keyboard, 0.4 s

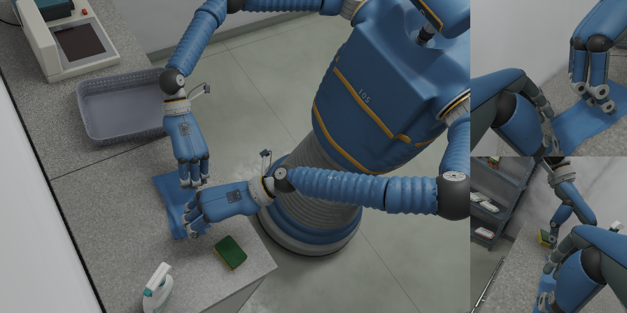R 70 1267 703, 8 97 -24, 35 -25 -90, 44, tips 26 40 198, 37 110 200, 7 110 200, -22 110 194. L 105 1250 537, -24 97 -8, 93 25 27, 44, tips 26 -40 198, 37 -110 200, 7 -110 200, -22 -110 193. Camera 2199, 14 84 52, 99 -16 0

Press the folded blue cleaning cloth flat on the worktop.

R> d1 f6 x1 L> f16
